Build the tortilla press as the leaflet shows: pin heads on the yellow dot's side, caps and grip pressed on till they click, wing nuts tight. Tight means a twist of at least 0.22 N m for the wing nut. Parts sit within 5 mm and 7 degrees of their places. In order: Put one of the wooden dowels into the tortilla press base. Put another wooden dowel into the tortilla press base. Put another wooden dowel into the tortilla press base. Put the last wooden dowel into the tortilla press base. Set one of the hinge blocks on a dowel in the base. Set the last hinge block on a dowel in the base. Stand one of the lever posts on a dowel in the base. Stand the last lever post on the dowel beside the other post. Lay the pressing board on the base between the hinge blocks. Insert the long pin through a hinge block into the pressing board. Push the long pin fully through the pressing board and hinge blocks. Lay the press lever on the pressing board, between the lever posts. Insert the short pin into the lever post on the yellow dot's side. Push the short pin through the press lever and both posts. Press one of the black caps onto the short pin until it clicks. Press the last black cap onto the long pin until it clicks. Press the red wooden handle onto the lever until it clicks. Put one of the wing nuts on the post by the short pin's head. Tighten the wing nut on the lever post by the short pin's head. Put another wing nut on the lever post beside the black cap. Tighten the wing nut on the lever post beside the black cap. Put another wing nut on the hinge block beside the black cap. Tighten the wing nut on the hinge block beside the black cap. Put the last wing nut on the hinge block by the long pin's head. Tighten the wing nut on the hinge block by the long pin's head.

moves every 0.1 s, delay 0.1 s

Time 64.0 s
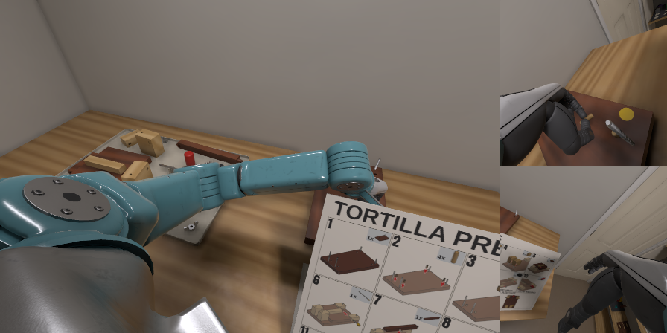C541 R612528234500600500576500565096t515488623i521606624m504606625e612529168 L566611339507600497424503435000t518464606i519447608m507455563e474585336 E550540

hold
hold
L504488504
L508478507499500500500
L508476506494503498500
L505482503488507497500
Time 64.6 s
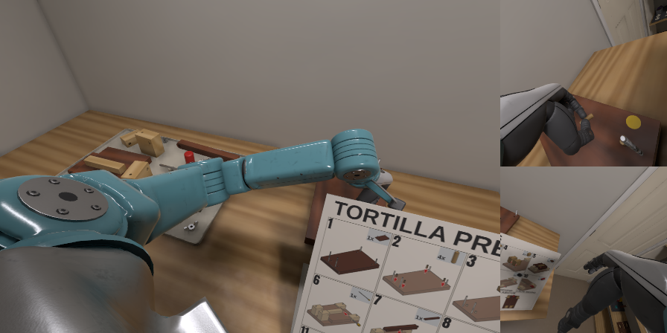C541 R612528234500600500576500565096t515488623i521606624m504606625e612529168 L568605340507600496424503435000t518464606i519447608m507455563e477583336 E550540

L502486502480511495500
L501488501474514494500
L501489501471515495500
L501490500471516497500
L502490498471516498500
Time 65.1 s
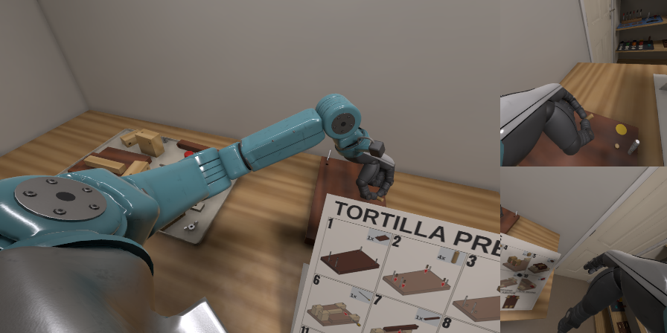C541 R612528234500600500576500565096t515488623i521606624m504606625e612529168 L570598340509588454411487456000t518464606i519447608m507455563e476580338 E550540

L502491497473514499500
L502489496481510500500
L502488495489506501500
L501491496495503501500
hold
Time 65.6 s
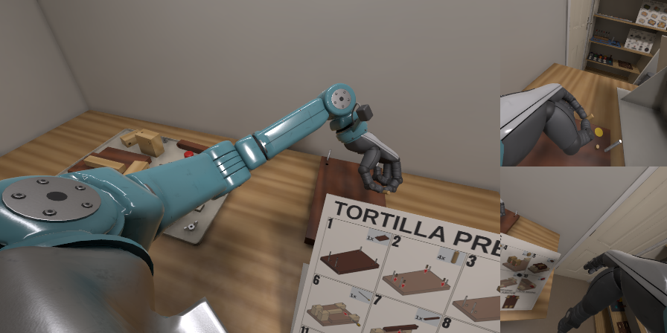C541 R612528234500600500576500565096t515488623i521606624m504606625e612529168 L570591337498567426405476480000t518464606i519447608m507455563e486576338 E550540

hold
hold
B499502504
B495507517
B490514534
L497500502 B485521549
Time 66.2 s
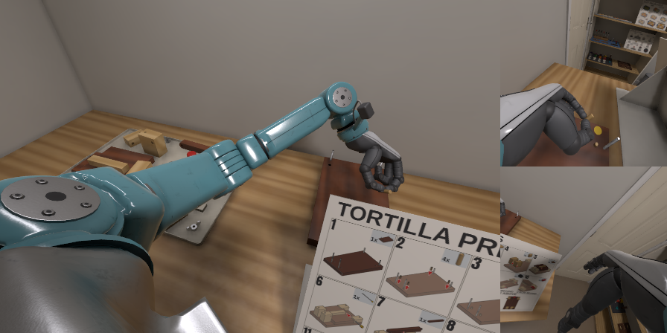C541 R612529234500600500576500565096t515488623i521606624m504606625e611529168 L570591336498567426405476481000t518464606i519447608m507455563e486575338 E550540

B481526559
B479528564
B480527564
B482524558
B485519547
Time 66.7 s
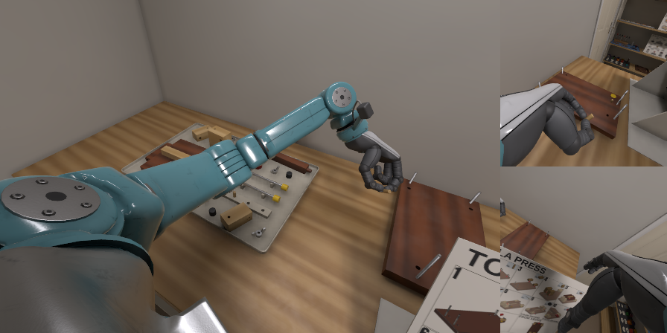C541 R612528234500600500576500565096t515488623i521606624m504606625e612529168 L570591337498567426405476481000t518464606i519447608m507455563e487575337 E550540

B490513532
B496507516
B499505510
B500510520
B500518537
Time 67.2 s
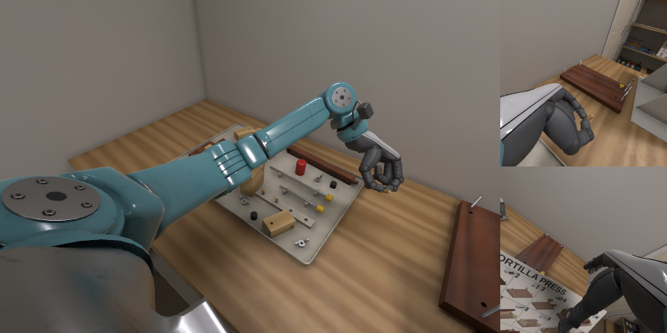C541 R612528234500600500576500565096t515488623i521606624m504606625e612529168 L570591337498567426405476481000t518464606i519447608m507455563e486575338 E550540

B499527552
B498532562
B498534566
B498532565
B498529558
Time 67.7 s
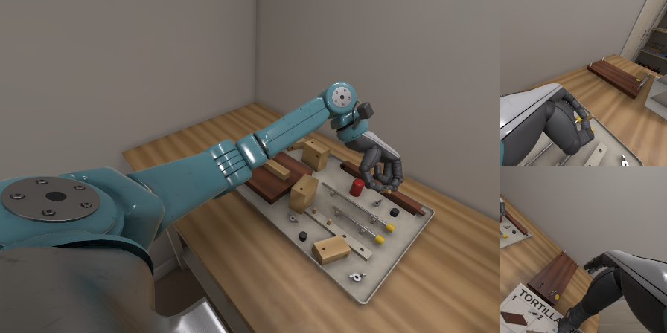C541 R612528234500600500576500565096t515488623i521606624m504606625e612529168 L570591337498567426405476481000t518464606i519447608m507455563e486575337 E550540

B498523546
B499515530
B500507514
B502504510
B506508522
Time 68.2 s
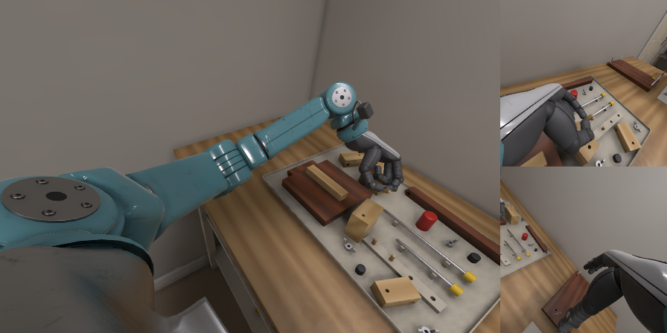C541 R612528234500600500576500565096t515488623i521606624m504606625e612529168 L570591336498567425405476481000t518464606i519447608m507455563e487575337 E550540

B511516539
L498501504499500500500 B514524554
B516528563
B517529566
B516528564
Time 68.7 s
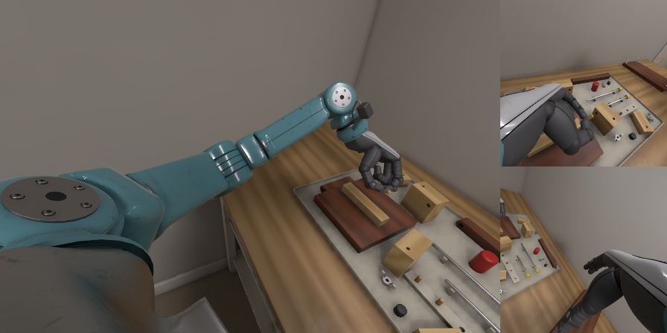C541 R612528234500600500576500565096t515488623i521606624m504606625e612529168 L570591336498566425405476481000t518464606i519447608m507455563e486575337 E550540

B514525557
B511519545
B508512529
hold
hold
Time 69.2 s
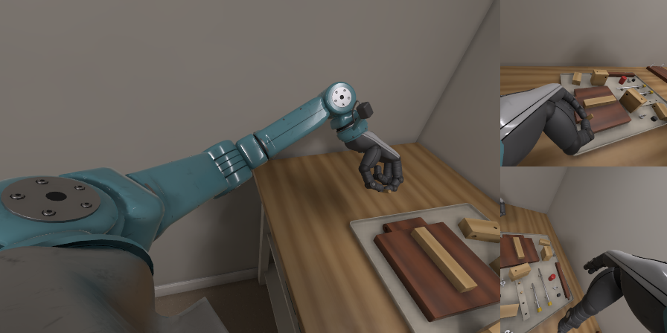C541 R612528234500600500576500565096t515488623i521606624m504606625e612529167 L570591336498566425405476481000t518464606i519447608m507455563e487575337 E550540

hold
hold
hold
hold
hold
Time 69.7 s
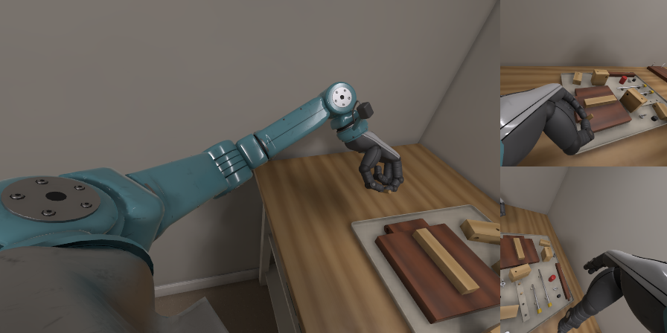C541 R612528234500600500576500565096t515488623i521606624m504606625e612529168 L570591336498566425405476481000t518464606i519447608m507455563e486575337 E550540

E498500
E486498
E464495
E434492
E404488
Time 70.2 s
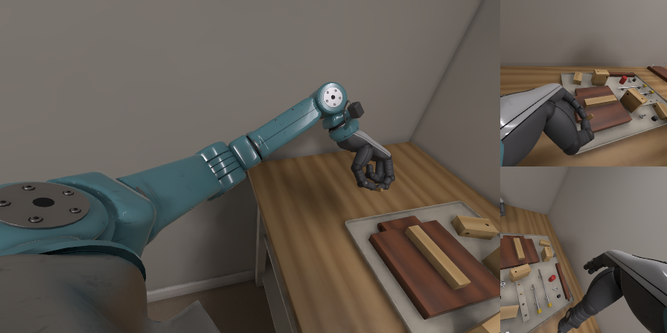C540 R611529240500600500572500569096t515488623i521606624m504606625e615530174 L564591340502566425406476476000t518464606i519447608m507455563e481575337 E547540

E377485
E356482
E343480
E337480
E340480
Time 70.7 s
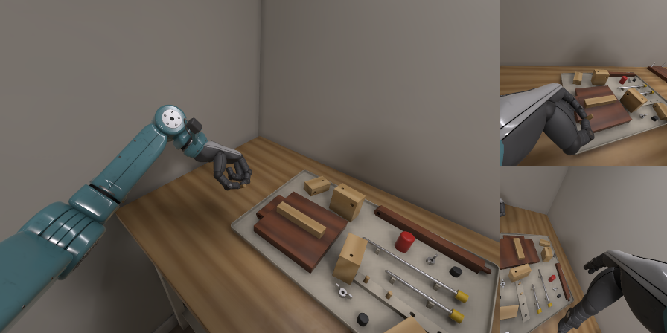C536 R582530305500600500515500599096t515488623i521606624m504606625e625531255 L484593355547566442440476424000t518464606i519447608m507455563e420577302 E509535

E351482
E369484
E394487
E425490
E457494
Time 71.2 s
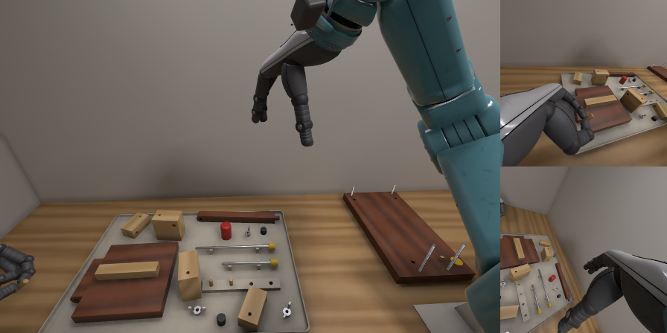C530 R506532340500600500441500581096t515488623i521606624m504606625e571533335 L400595306574566492511476404000t518464606i519447608m507455563e392579223 E464530

hold
hold
hold
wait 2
Lt500497499i501505497
hold
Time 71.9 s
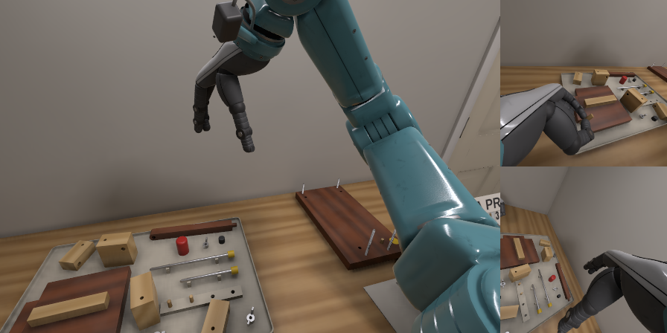C529 R489533339500600500430500571096t515488623i521606624m504606625e555534344 L389595290575566503526476406000t518464606i519447608m507455563e394579207 E456529

Ri499500500m500492500
Ri497500500m500470494
Ri495500500m501448474
Ri495500500m502450454
Rm501472458
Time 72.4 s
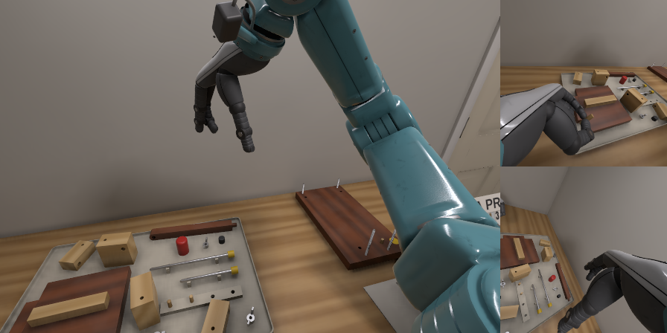C529 R489533339500600500430500571086t515488623i518605624m505572617e555534344 L389595290575566503526476406000t518464606i519447608m507455563e394579207 E456529

Rm501491477
Rm501499492
hold
Rm500500499
hold
Ri500498501
R494499497500498502500t500506502i500488502
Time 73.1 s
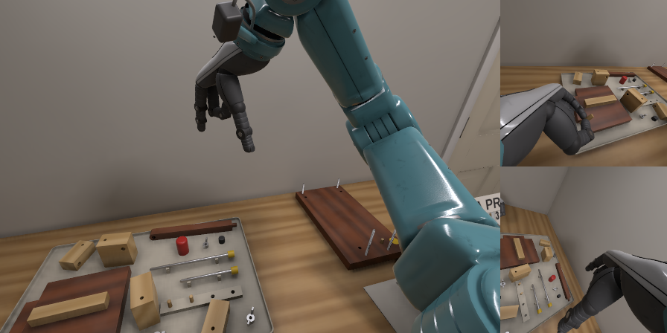C529 R489533339500600500430500571072t515488623i515605624m506544574e555534344 L389595290575566503526476406000t518464606i519447608m507455563e394579207 E456529

R485498492501496504500t500511501i500483501e498495500
R473502486502494507500t500511501i500487500e501492499 Le500500500
R463509481502491510500t500511500i500490500e498497500
R455517478502489513500t500511500i500489500e490508502
R449522475502488515500t500511500i500488500
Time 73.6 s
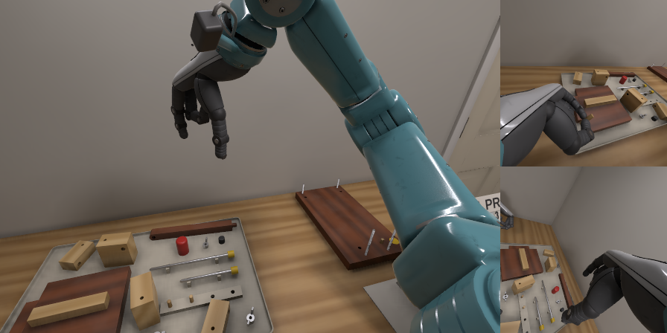C529 R478534334491600502424492565050t515501625i515587625m506544574e553532344 L389595290575566503526476406000t518464606i519447608m507455563e394580207 E456529

R446525473501487516500t500511500i500488500
R445527473500487516500t500510500i500488500e474530504
R445528474499487516500t500510500i500488500
R446529474499487516500t500509500i500494500
R447530475499487516500t500510500i500496500
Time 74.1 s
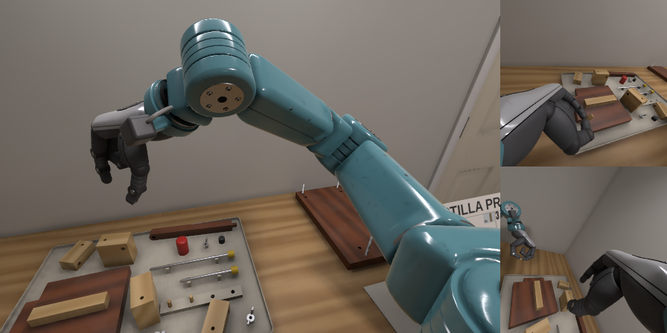C529 R450546320465594498417470547024t515517625i515568626m506544574e541544346 L389595290575566503526476406000t518464606i519447608m507455563e394579207 E456529

R447532475498487516500t500501500
R447534476497487516500t501511497i502486496m500500499
R448535476496487516500t500503500i500499500m500499500
R449537477495487516500t499504500m500500501
R451540478495487515500t499500500i499503501m500500501
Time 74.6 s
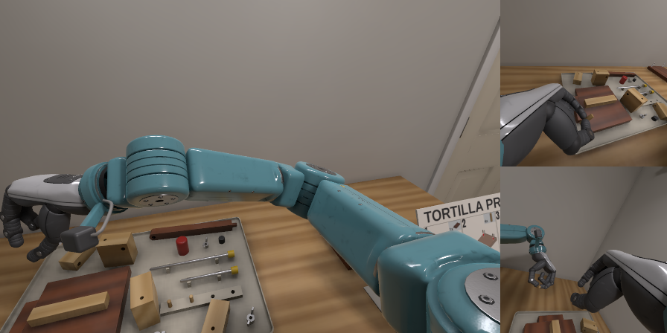C529 R422562307443581483419449529007t516529623i516557624m506543574e528564342 L389595290575566503526476406000t518464606i519447608m507455563e394579207 E456529

R456541480495489513500t500502500i500503500
R463541483496491510500i500502500
R470535486498495507500
R476526490
R485516493
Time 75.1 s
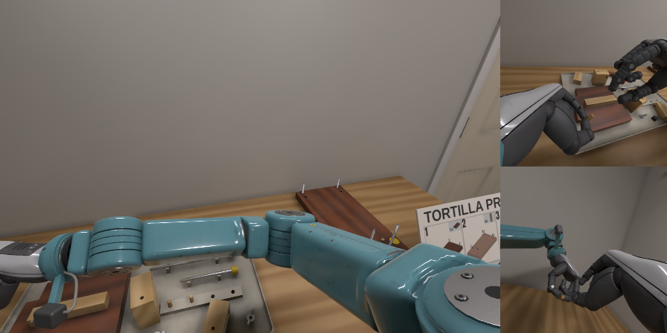C529 R400581296433567467426436519009t515530624i516563625m506544575e517582331 L389595290575566503526476406000t518464606i519447608m507455563e394579207 E456529

R494508497
hold
R500500500
hold
R500501500499500501500
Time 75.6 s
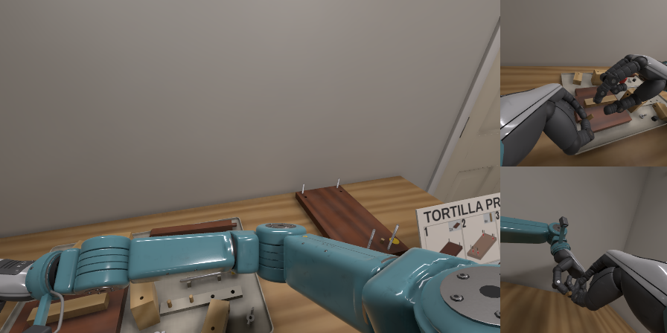C529 R396585294433566467427435519009t515530624i516563625m506544575e514585328 L389595290575566503526476406000t518464606i519447608m507455563e394579207 E456529

R500504499497500506500
R500507498496501510500
R496509497497501508500
R493509497
R491507496
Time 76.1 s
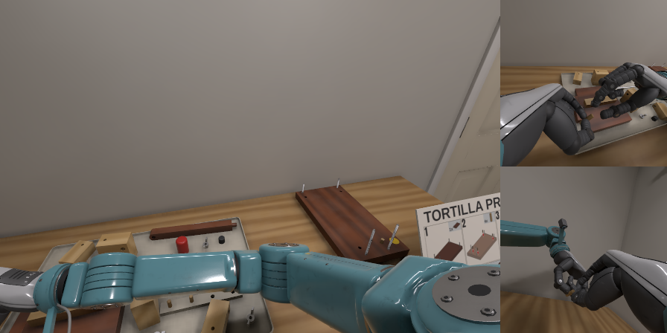C529 R395588293426558465434429523009t515530624i516563625m506544575e515592323 L389595290575566503526476406000t518464606i519447608m507455563e394579207 E456529

R491507496
R493505496
R496503498t500502500i500498500
Rt500504500i500496500
Rt500504500i500496500
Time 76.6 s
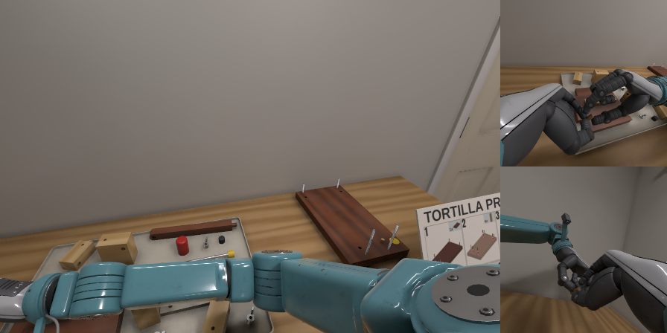C529 R392590292426557465434429523007t515531624i516562625m506544575e512593320 L389595290575566503526476406000t518464606i519447608m507455563e394579207 E456529

R500500500t500504500i500496500
Rt499504500i500496500
Rt500499500i501496500
Rt500498500i501495500
Ri500495500
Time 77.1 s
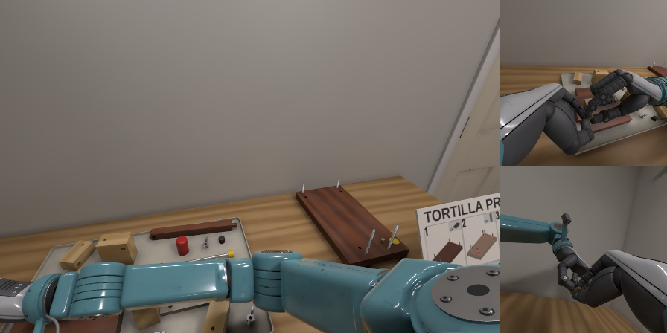C529 R392590292426557465434429523001t515534624i516556625m506544575e512593320 L389595290575566503526476406000t518464606i519447608m507455563e394579207 E456529

Ri500495500
Rt500504499i500497499m500500499
Rt501508498i501495497m500500497
hold
Rt501508499i501494498m500500497
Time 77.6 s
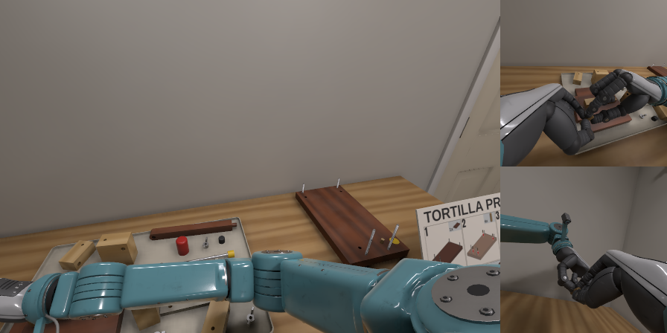C529 R392590292426557465434429523000t515534624i516553625m506544573e512593320 L390595290575566503526476406000t518464606i519447608m507455563e394579207 E456529

R500500500m500500497
Ri501493498m500500497
Rt500506498m500500497
hold
Rm500500497
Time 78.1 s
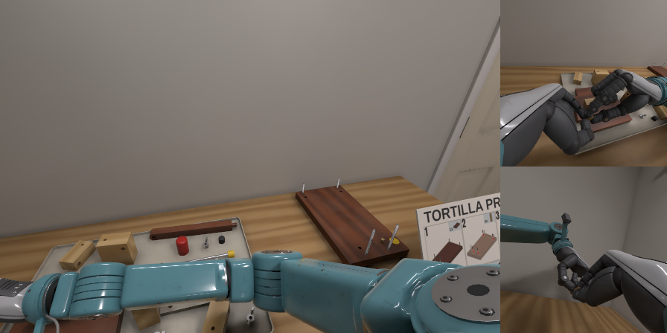C529 R392590292426557465434429523000t515535625i516554626m506544568e512593320 L389595290575566503526476406000t518464606i519447608m507455563e394579207 E456529

hold
hold
Rm500501498 Lt500499500i501502499
Lt500501500i500499500
hold
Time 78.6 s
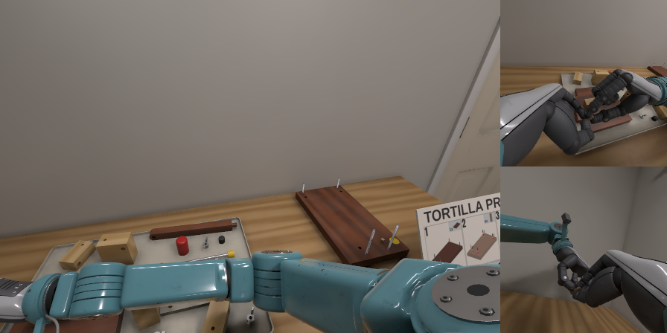C529 R392590292426557465434429523000t515535624i516554625m506545565e512593320 L389595290575566503526476406000t518464606i519447608m507455563e394579207 E456529

Lt500502500i499498500
Lt500503500i499498500
Lt500504500i499496500
Lt500508501i499489500m500501504
Lt500505500m500500506
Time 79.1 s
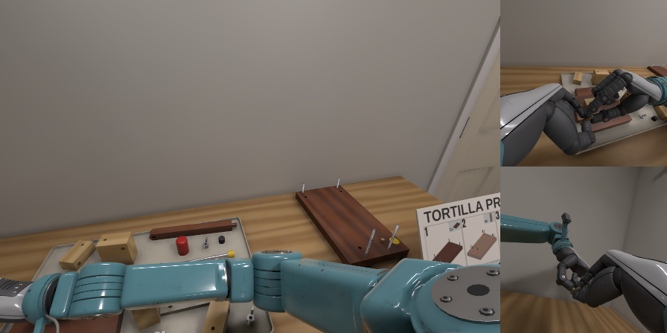C529 R392590292426557465434429523000t515535624i516554626m506545564e512593320 L389595290575566503526476406005t518469606i518443608m507455563e394579207 E456529

Lt500502500m500500506
Lm500500506
L498500500m500501505
L496500499i500500499
L493500498
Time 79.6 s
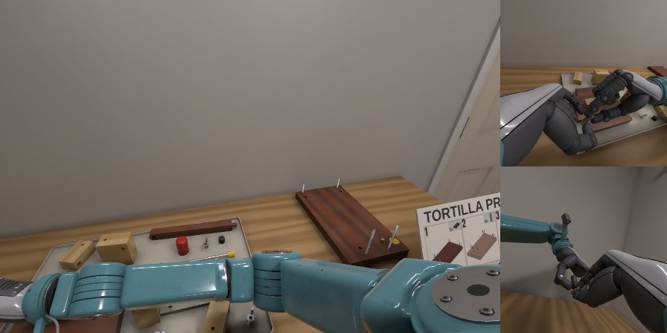C529 R392590292426557465434429523000t515535624i516554626m506545564e512593320 L389595290575566503526476406012t518472606i518434608m507457573e394579207 E456529

L490501497m500500501
L485496496
L480489496
L483488497
L492494499
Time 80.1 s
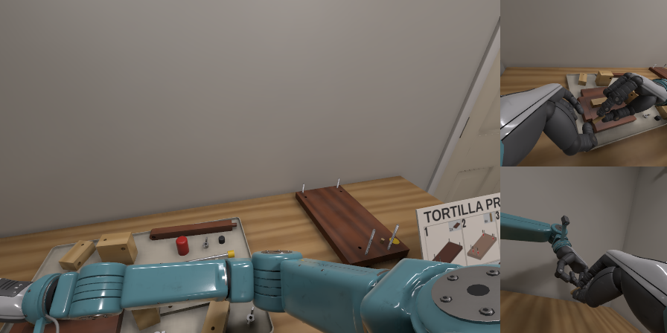C529 R392590292426557465434429523000t515535624i516554626m506545564e512593320 L382593288575566503526476406012t518472606i518434607m507457574e393576208 E456529

hold
hold
L500499499500500501500
L499491492503499505500
L499482482506499510500
L499476468509498516500
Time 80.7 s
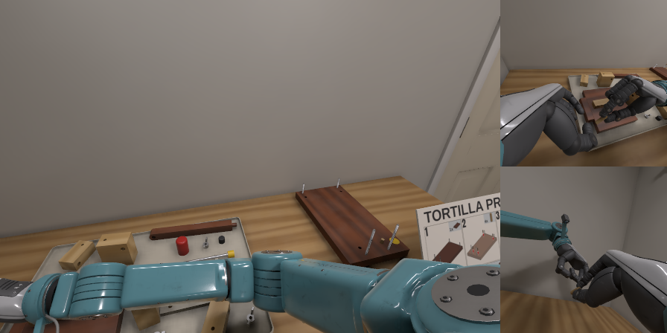C529 R392590292426557465434429523000t515535624i516554626m506545564e512593320 L380591287573568505527478406012t518472606i518434607m507457574e392574207 E456529

L498474456511497520500
L498474444513497523500
Rt501507498 L499475438514497525500
L499479439513498525500
L499482443511498523500
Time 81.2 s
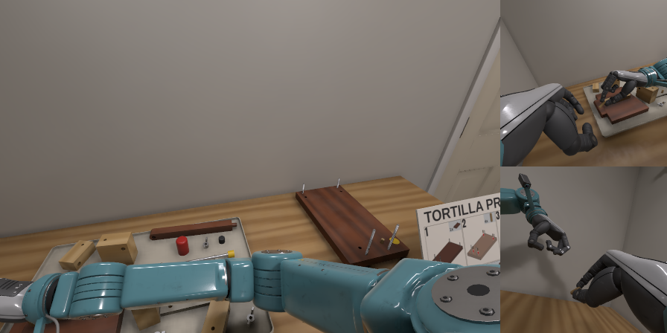C529 R392590292426557465434429523000t515535624i516554626m506545564e512593320 L378578264542588524535509407012t518472606i518434607m507457574e391578175 E456529

L499485448510498521500
L500488452509499520500e530506450
L499491454509499519500e534526471
L498498457508498518500e538541487
L497505459507498518500
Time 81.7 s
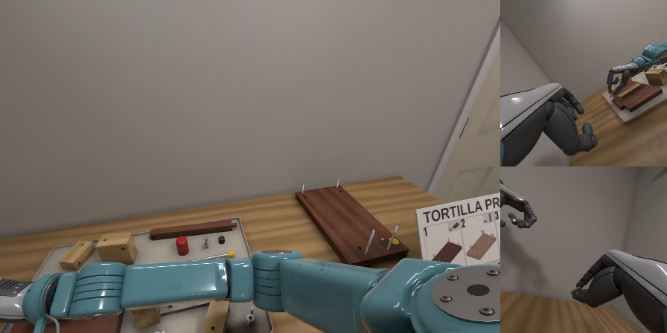C529 R392590292426557465434429523000t515535624i516554626m506545564e512593320 L377571238505591542528539412012t518472606i518434607m507457574e405581146 E456529

L498507471505498513500
L499505486
L498502497
hold
hold
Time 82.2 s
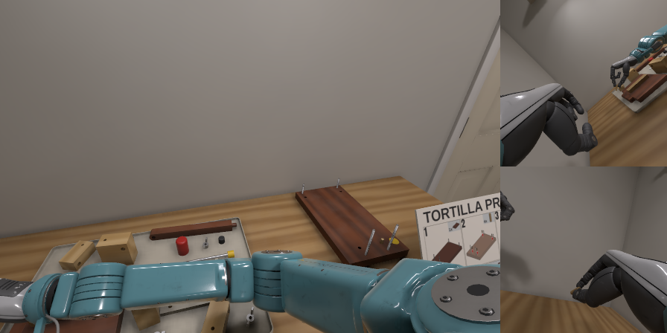C529 R392590292426557465434429523000t515535624i516554626m506545564e512593320 L376573226487587548522550416012t518472606i518434607m507457574e417594144 E456529

B498501500
B489506500
Ri501494498 B476514500
B465521500
B462523500
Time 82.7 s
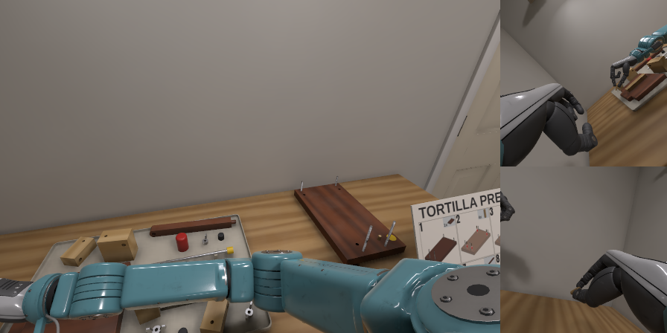C529 R392591291426557464434429523000t515535624i516554626m506545564e513593319 L376573226488587548522549416012t518472606i518434607m507457574e417594143 E456529

B468519500
B482511500
hold
hold
hold
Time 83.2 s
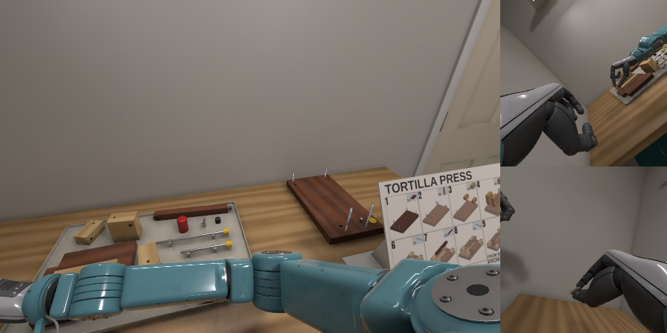C529 R392590292426557465434429523000t515535624i516554626m506545564e512593320 L375573226487587548522550416012t518472606i518434607m507457574e417594145 E456529

hold
hold
hold
hold
hold
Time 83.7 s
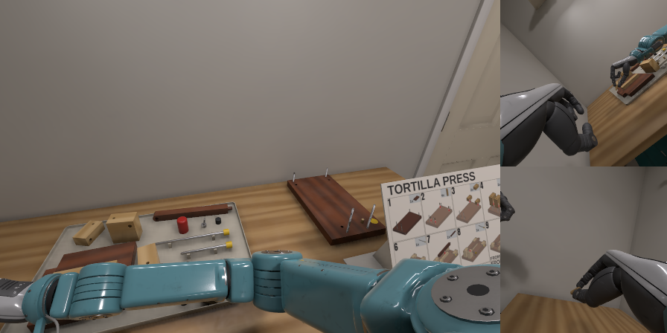C529 R392590292426557465434429523000t515535624i516554626m506545564e512593320 L376573226488587548522550416012t518472606i518434607m507457574e417594144 E456529

R504496509501505498500
R509493521501511497500
R518492533501516495500
R526494540502520494500
R533495545502524493500
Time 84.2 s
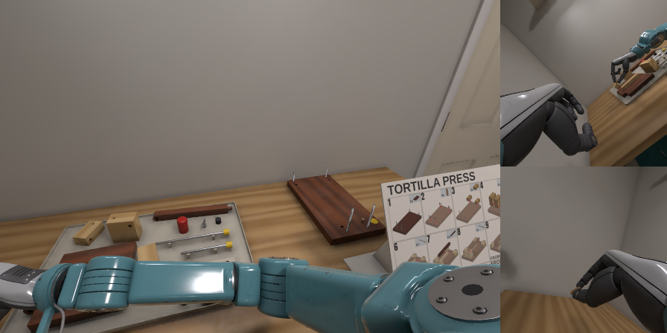C529 R395588300425561475434431531000t515535624i516554626m506545564e516597318 L376573226488587548522550416012t518472606i518434607m507457574e417594144 E456529

R539496547501526492500e521512496
R544497547500527491500e520508500
R547497546499528491500e517506500
R548498543499528491500e514505500
R550498541498528491500e512502501
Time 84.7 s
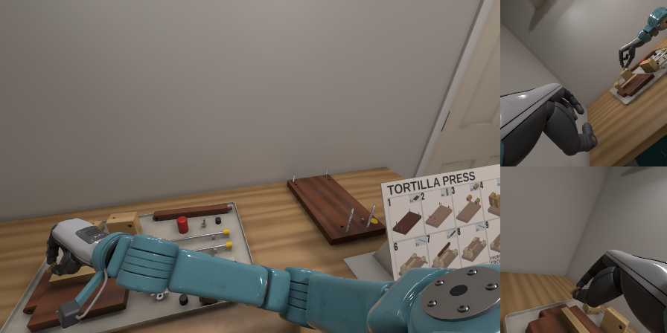C529 R416587325431572509445440558000t515535624i516554626m506545564e526603317 L376573226488587548522550416012t518472606i518434607m507457574e417594144 E456529

R552499539497527491500
R553499538496527492500
R554500536496528492500
R555500535495528492500e506496506
R556500534494528493500e507494508
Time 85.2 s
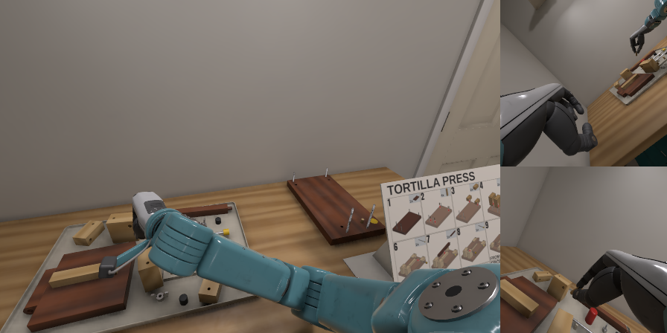C529 R444586346453581534472450582000t515535624i516554626m506545564e532604317 L376573226488587548522550416012t518472606i518434607m507457574e417594144 E456529

R557500532493527493500e507494508
R558502530493527494500e508495508
R558502529493528495500e509495507
R559501529493528496500e495508490
R560502527492527496500e477519472
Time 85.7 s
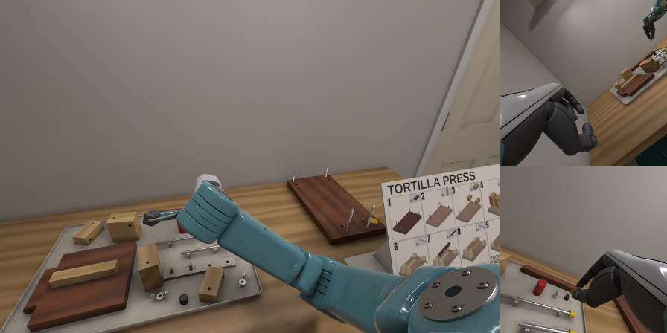C529 R475587363480590540511462592000t515535624i516554626m506545564e538601321 L376573226488587548522550416012t518472606i518434607m507457574e417594144 E456529

R561506524491527497500e470519469
R562507522491528497500e474509479
R564507521491528498500e481501491
R564507520491528499500e488497499
R564508518492527500500e493494505
